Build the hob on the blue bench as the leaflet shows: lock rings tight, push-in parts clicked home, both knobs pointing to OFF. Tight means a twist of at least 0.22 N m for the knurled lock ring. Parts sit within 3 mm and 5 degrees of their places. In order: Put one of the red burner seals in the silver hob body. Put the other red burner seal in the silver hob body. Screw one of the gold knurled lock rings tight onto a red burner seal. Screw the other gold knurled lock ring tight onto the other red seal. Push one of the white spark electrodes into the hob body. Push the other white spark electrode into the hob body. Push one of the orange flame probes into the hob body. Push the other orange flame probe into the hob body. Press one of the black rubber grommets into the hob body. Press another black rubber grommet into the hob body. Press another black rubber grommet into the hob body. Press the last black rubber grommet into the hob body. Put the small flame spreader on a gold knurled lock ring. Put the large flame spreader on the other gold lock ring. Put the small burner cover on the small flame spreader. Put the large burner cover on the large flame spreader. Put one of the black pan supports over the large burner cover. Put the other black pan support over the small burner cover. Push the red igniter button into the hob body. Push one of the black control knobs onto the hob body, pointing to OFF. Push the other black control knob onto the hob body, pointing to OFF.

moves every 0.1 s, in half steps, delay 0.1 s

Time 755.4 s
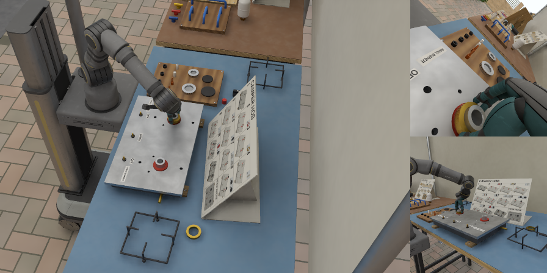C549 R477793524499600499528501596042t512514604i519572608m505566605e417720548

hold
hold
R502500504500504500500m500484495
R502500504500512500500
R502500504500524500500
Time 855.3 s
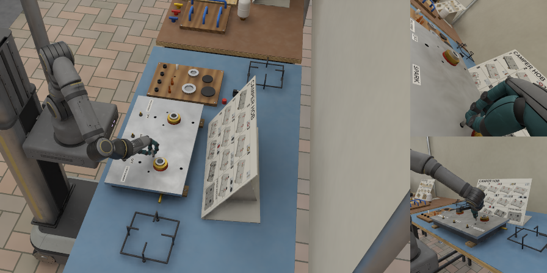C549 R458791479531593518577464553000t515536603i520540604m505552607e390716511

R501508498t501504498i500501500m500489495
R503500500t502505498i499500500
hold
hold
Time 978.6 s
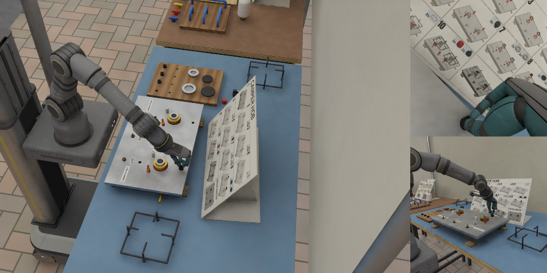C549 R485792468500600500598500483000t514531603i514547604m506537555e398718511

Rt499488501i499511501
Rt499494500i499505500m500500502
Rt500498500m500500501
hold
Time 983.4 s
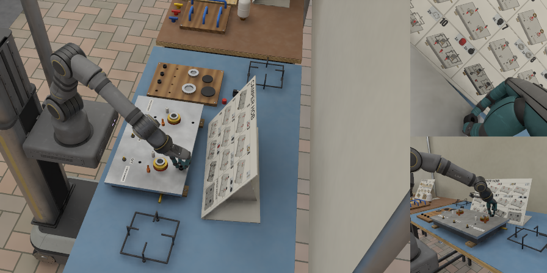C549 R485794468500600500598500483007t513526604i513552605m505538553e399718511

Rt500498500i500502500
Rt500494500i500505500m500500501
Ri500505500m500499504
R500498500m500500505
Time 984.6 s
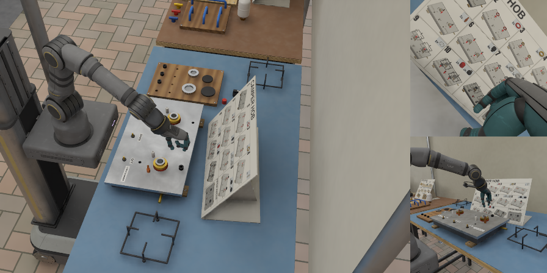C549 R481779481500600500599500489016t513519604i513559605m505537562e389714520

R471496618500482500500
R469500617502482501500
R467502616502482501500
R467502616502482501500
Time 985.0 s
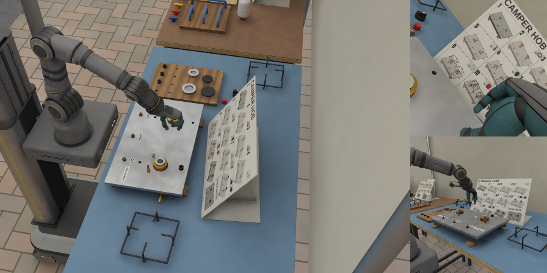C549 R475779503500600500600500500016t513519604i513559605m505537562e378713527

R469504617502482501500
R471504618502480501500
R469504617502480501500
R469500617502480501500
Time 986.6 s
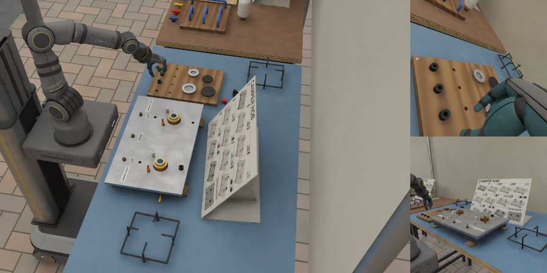C549 R458794585499600498591501541019t513518604i513561605m505537562e373715538

R502570520503498500500
R501550508
R502528501
hold
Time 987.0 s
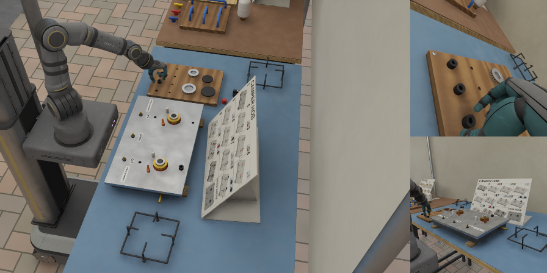C549 R458805588499600499591501542019t513518604i513561605m505537562e380715539

R503502497
hold
hold
hold
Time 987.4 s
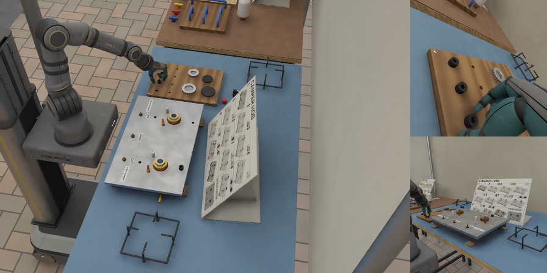C549 R458805588499600500591501542019t513518604i513561605m505537562e380715540

hold
R503498497
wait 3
Rt500501500
R503500497t500502500i500498500
Rt500504500i500497500
Rt500501500i500499500
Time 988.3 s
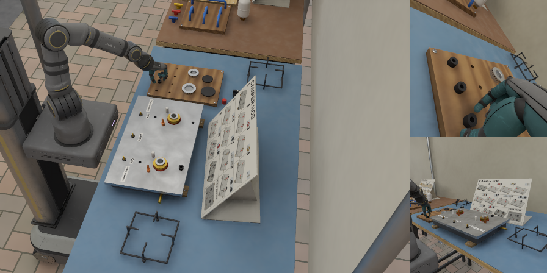C549 R459805587499600500591501542016t513520604i513560605m505537562e381715539

Rt500503500i500497500
Rt500499500i500500501
Ri500500501
Ri500501500
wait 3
Ri500499500
Rt500504499i500495499
Rt500502500i500497500
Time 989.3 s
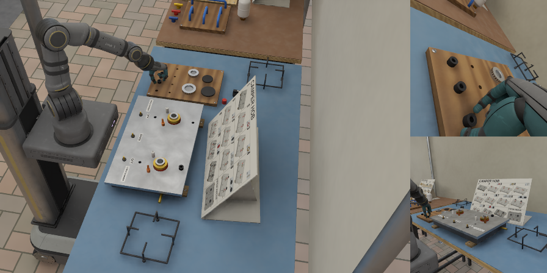C549 R459805587499600500591501542015t513520604i513558605m505537562e381715539

Rt500504500i500495500
Ri500496500
Rt500503500i500495500
Rt500503500i500495500
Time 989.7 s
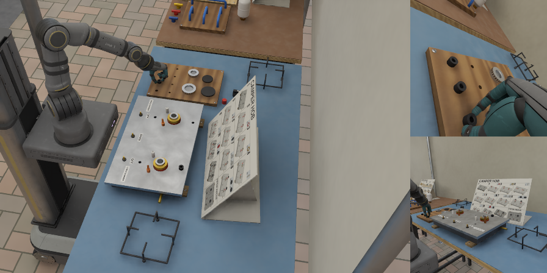C549 R459805587499600500591501542008t513524604i513553605m505537562e381715539

Rt500503500i500495500
Rt500499500i500499500
Rt500504499i501495498
Rt501509498i502491497m500500498
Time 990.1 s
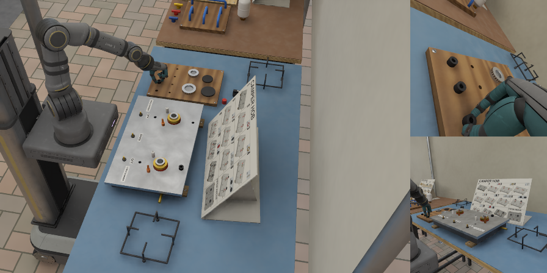C549 R459805587499600500591501542006t513524604i513550605m505537562e381715539

Rt501512497i502489496m500500497
hold
Rt501512497i501488496m500500497
hold
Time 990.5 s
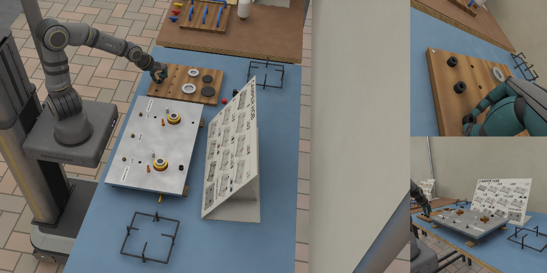C549 R459805587499600500591501542005t513526604i513549605m505537559e381715539

Rm500500497
hold
hold
R501496498m500500498
R501494498
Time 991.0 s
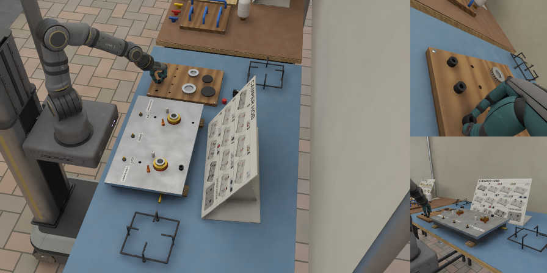C549 R459805587499600500591501542005t513526604i513549605m505537556e381715539

R501490498
R501486498m500500498
R500482500
R500480500
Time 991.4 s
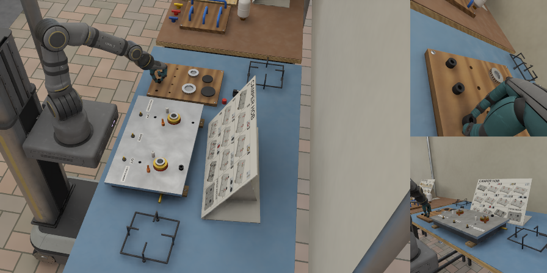C549 R459803587499600500591501542005t513526604i513549605m505537554e380715538

hold
R501492498
hold
hold
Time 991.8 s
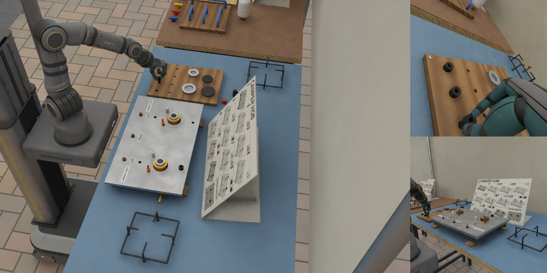C549 R459801588499600500591501542005t513526604i513549605m505537553e379715538

hold
R501486496
R502472494
R505448484
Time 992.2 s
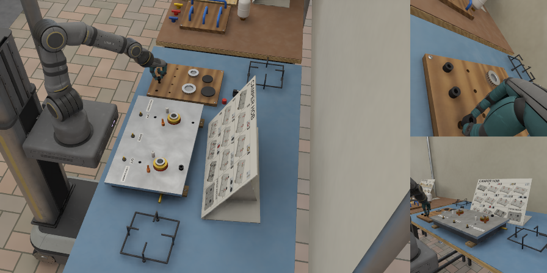C549 R459799587499600500591501542005t513526604i513549605m505537553e378715537

R511432470500504500500
R517424447502506501500
R523428428502510501500
R530436416502512501500
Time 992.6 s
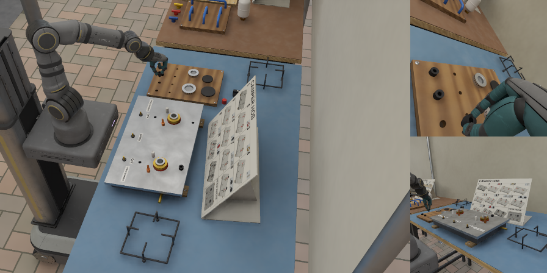C549 R461788581499600500592501540005t513526604i513549605m506537553e371715536

R535446413500516500500
R545466410500518500500
R555484408500522500500
R560496404500526500500
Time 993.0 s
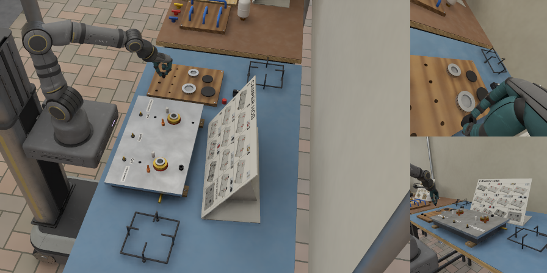C549 R468779566499600501595500531005t513526604i513549605m506537553e371715534

R561498403498528499500
R560500402498528499500
R561500403500526500500t502512496i502489496
R561498403500526500500
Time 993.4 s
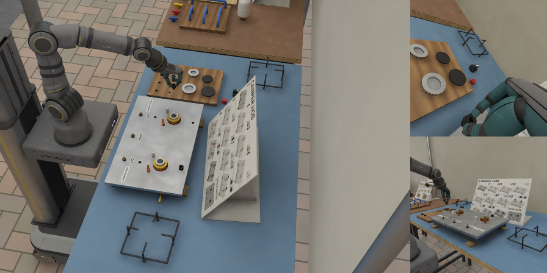C549 R479779548499600501599501514005t513526604i513549605m505537553e379714532

R562498406500526500500
R557506405498524499500
R555518405498522499500
R543538419498516499500
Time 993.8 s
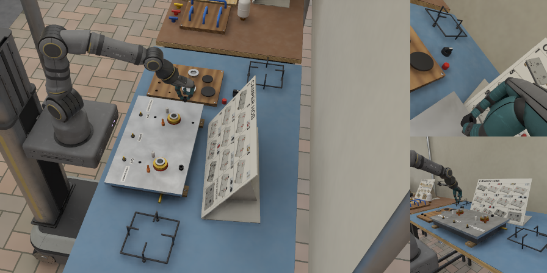C549 R490779531499600501600501498005t513526604i513549605m505537553e389714525

R529552439500512500500
R512552466
R504542485
R500524497
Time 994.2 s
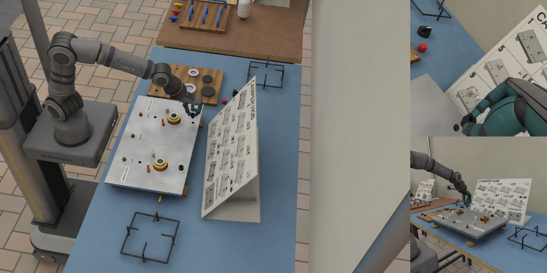C549 R494788521499600501600501491004t513526604i513549605m505537553e395715521

hold
hold
hold
hold
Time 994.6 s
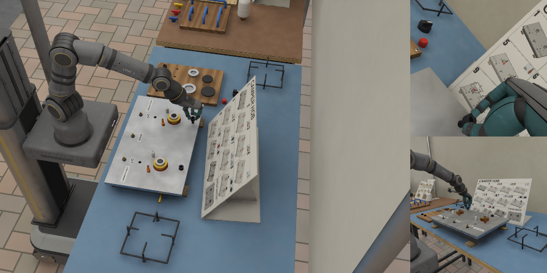C549 R494790521499600501600501491004t513526604i513549605m505537553e395716521

hold
R501500498498500499500
R500502500498500496500
R500504500499500494500
R500504500499500494500
R501506498
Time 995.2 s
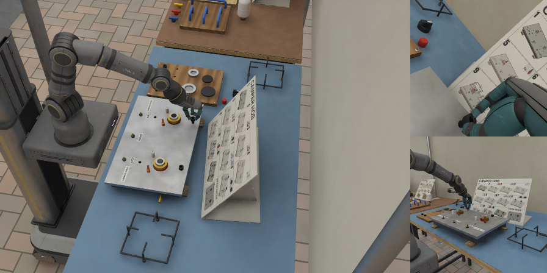C549 R494790521502600500600498491004t513526604i513549605m505537553e394715521

hold
R500504500
R500504500
R500504500
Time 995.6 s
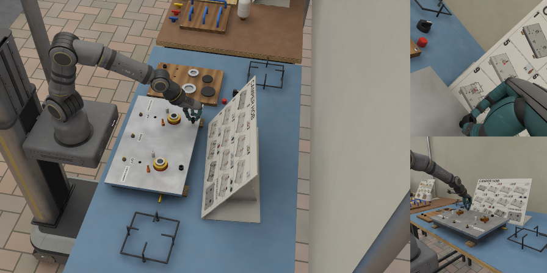C549 R495791521503600500600497491004t513526604i513549605m505537553e394715521

R501504498
R501504498
R500506497
R500506497
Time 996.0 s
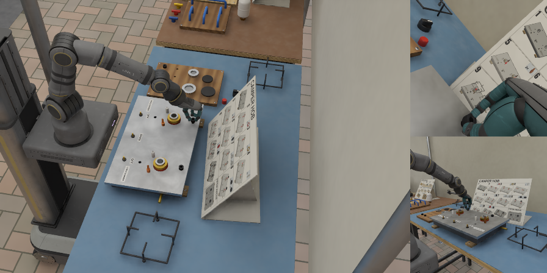C549 R495792521503600500600497491004t513526604i513549605m505537553e395715521

R501506498
R501504498
hold
hold
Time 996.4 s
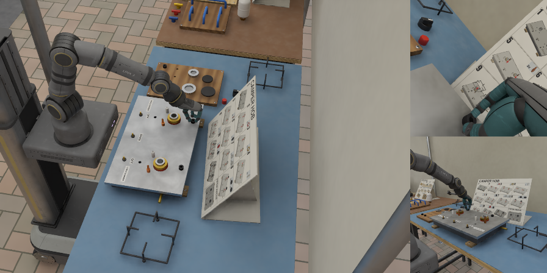C549 R495793521503600500600497491005t513526604i513549605m505537553e395716521

hold
hold
R500502500t502515495i502486495
R500506500t502516495
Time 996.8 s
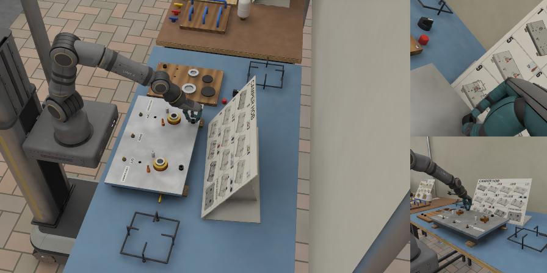C549 R495793521503600500600497491004t513526604i513549605m505537553e395716521

R501508498i503485494
R501510498
R501512498
hold
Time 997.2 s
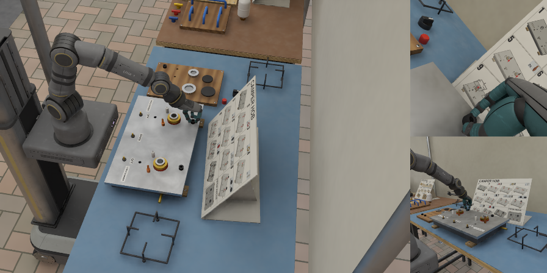C549 R495794521503600500600497491004t514526604i515549605m505537553e396716520

R500508500
hold
hold
hold
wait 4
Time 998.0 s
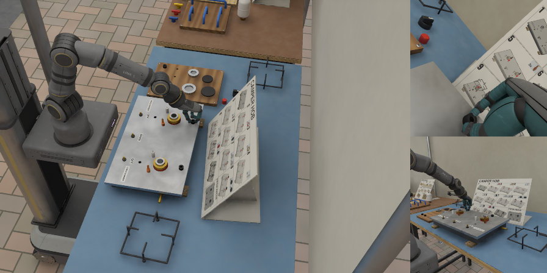C549 R495794521503600500600497491004t514526604i515549605m505537553e396716520

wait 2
R500506500
R500502500
R500500500
R501498498
R500498500
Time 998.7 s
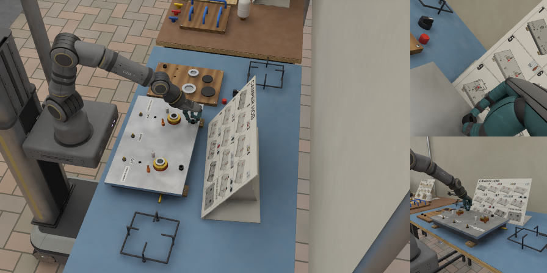C549 R495794521503600500600497491004t514526604i515549605m505537553e395716520

R500496500
Rt503516494i501486494
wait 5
R501496498
hold
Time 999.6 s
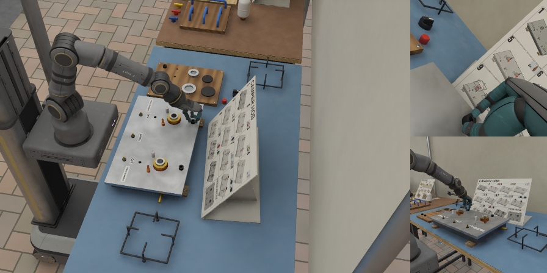C549 R494794521502600500600498492004t514526604i513549605m505537553e395716521

hold
hold
hold
hold
hold
hold
R500500500
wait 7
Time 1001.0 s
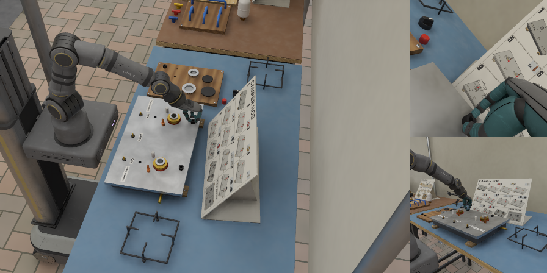C549 R494794521503600500600497491007t513525604i513551605m505537553e395716521

Rt501511497i502490497
Rt500503499i500497499
Rt500499500i500501500
R501498498t501499500i500501500
Rt501498500i500502500
Rt501498500i500502500
Rt500494500i500507500m500500502
Ri499507500
Rt499497500m500499506
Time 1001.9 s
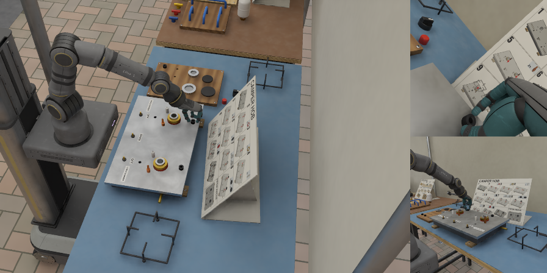C549 R495794521503600500600497491014t514520604i513557606m505537554e395716521

Ri500503500m500500505
Rm500500503
Rm500500502
Rm500500502
hold
Rm500500502
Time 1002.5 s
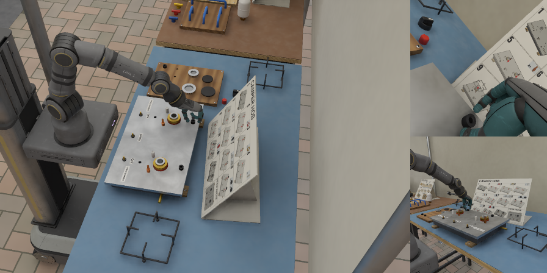C549 R495794521503600500600497491016t513519604i513560606m506537561e395716521

hold
R500496500m500500502
R500484500
R500466503502500501500
R499440504502500504500
R494426513501498506500
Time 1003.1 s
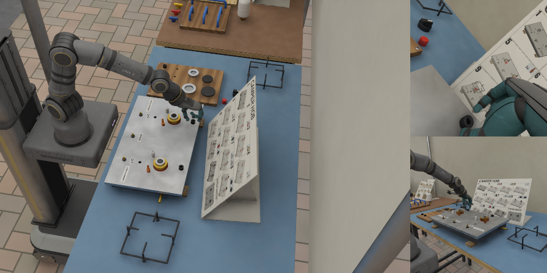C549 R494790521502600500600498491016t513519604i513560606m506537563e394715522

R481438542499492504500
R467460571500484503500
R458482595500480500500
R453494604500478500500
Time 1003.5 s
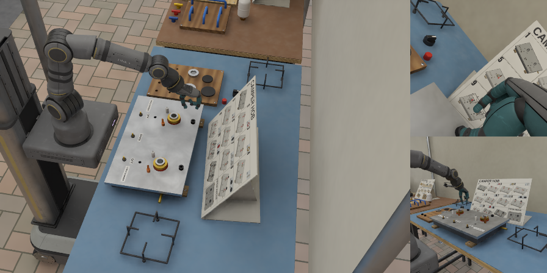C549 R490780530500600500600500498016t513519604i513560606m506537563e387714526

R453502608500476500500
R453506608502474501500
R454506607502472501500
R452506606502472501500
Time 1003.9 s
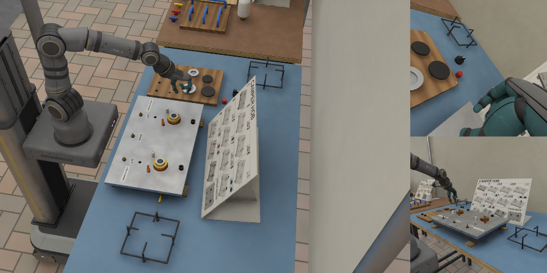C549 R482780550500600500599500513016t513519604i513560606m506537563e381714531

R454506607502472501500
R454508607502472501500
R453508608500472500500
R453510608500474500500
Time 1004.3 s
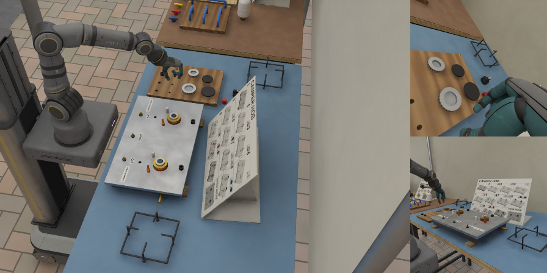C549 R473781570500600500595500530016t513519604i513560606m506537563e378714532

R457520607500476500500
R462534600502480501500t500499500i500501500
R465548596502480501500
R470558587502484501500
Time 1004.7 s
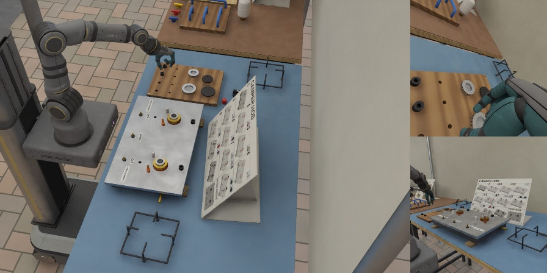C549 R465786589500600499590500544017t513519604i513560606m506537563e384714532

R482574563503488500500
R491582536
R497574513
R497554503500498500500
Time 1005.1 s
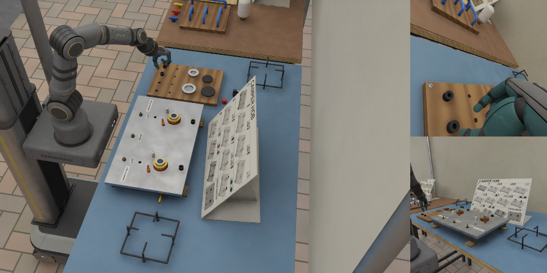C549 R462800600500600500587500550018t513518604i513561606m506537563e398716531

R500528497
hold
hold
hold
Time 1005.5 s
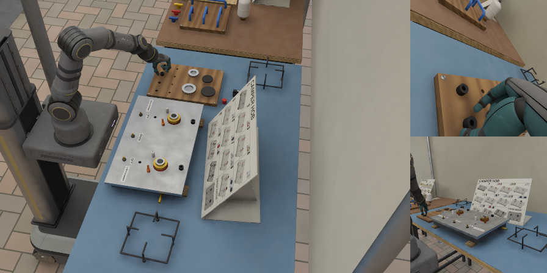C549 R461805600500600500586500550018t513518604i513561606m506537563e400717531

R501498496
R499498494t500501500i500498500
R501496493t500504500i500495499m500500499
R501496493t500501500i500499500
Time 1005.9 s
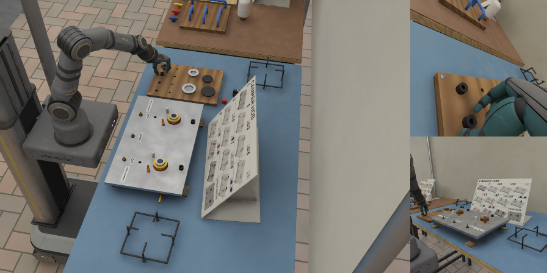C549 R461805600500600500586500550014t513520604i513558605m506537562e399717531

hold
hold
Rm500500501
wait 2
R497500500t500501500i500497499
R496500502t500505499i500493498m500500498
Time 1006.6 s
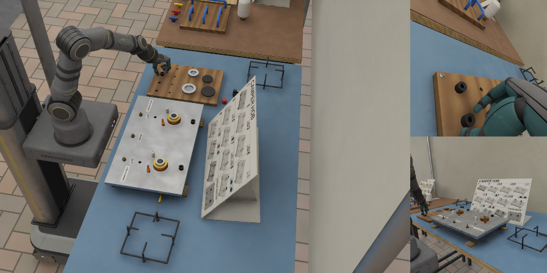C549 R461805600500600500586500550015t513520604i513558605m506537563e399717531

Rt500504500i500495500m499500500
hold
Rt500502501i500498501m500500501
Rt499503500i500496500
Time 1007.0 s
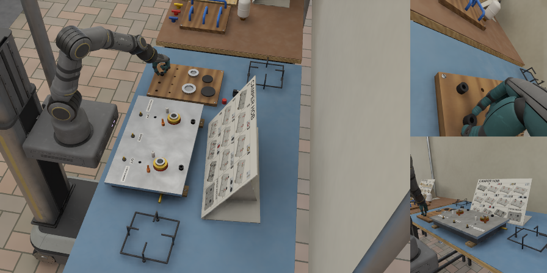C549 R461805600500600500586500550009t513523604i513554605m505536562e399717531

Rt499503500i500495500
Rt499505500i500495500
Rt500502499i500497499
Rt501506498i501493497m500500498
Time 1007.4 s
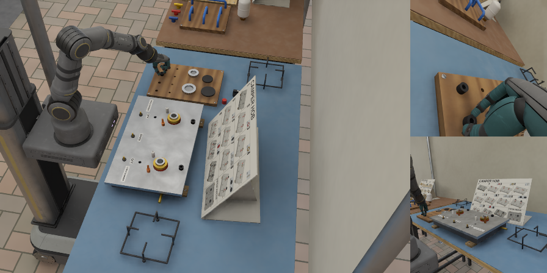C549 R461805600500600500586500550006t512525605i513551606m505537562e399717531

Rt501511496i502489495m500500497
Rt502512497i502489496
Rm500500497
Rm500500497
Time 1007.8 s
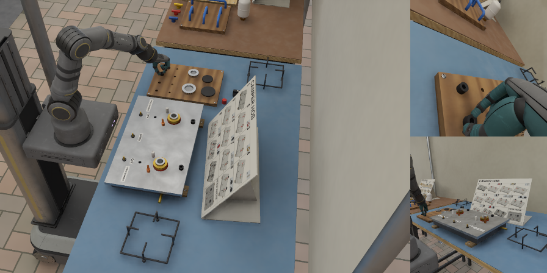C549 R461805600500600500586500550004t513526604i513550605m505537559e399717531

hold
Rm500500497
hold
hold
R501496498m500500498
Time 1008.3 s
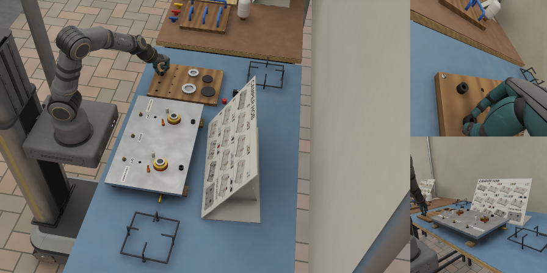C549 R461805600500600500586500550004t513526604i513550605m506537556e399717531

R501494498
R501490498
R501486498m500501498
R500480497
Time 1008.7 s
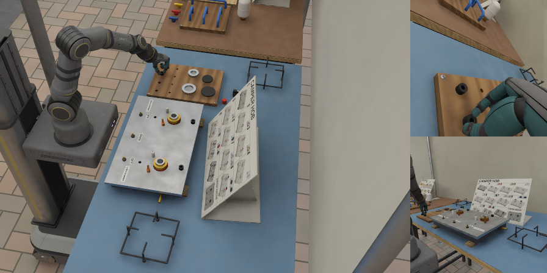C549 R461804600500600500586500550004t513526604i513550605m506537554e398716531

R500478497
hold
hold
hold
